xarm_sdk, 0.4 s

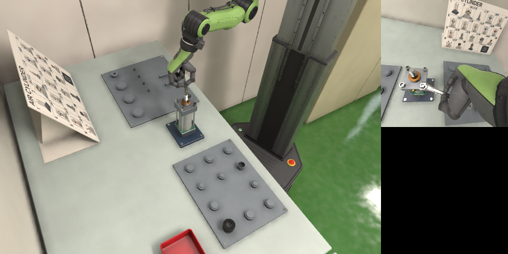R 474 -178 141, -8 39 -92, 69 -64 -33, 0, tips 18 35 106, 19 55 108, 7 45 65, -10 42 57. Base. Camera 1082 345 881, -50 -40 -77, -66 75 3
arm.set_servo_cartesian([474.1, -177.9, 140.9, -160.2, -12.4, 42.5])
arm.set_gripper_position(0)
arm.move_thumb(18.2, 35.4, 106.4)
arm.move_index(18.8, 55.4, 107.7)
arm.move_middle(6.6, 44.7, 64.7)
arm.move_ring(-10.0, 42.2, 57.5)
base.move(0.0, 0.0, 0.0)

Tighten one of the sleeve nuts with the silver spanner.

arm.set_servo_cartesian([471.7, -175.1, 139.8, -159.5, -13.6, 39.6])
arm.move_thumb(19.3, 39.4, 104.3)
arm.move_index(19.2, 52.6, 106.5)
arm.move_middle(6.6, 44.8, 64.8)
arm.move_ring(-9.9, 41.8, 57.8)
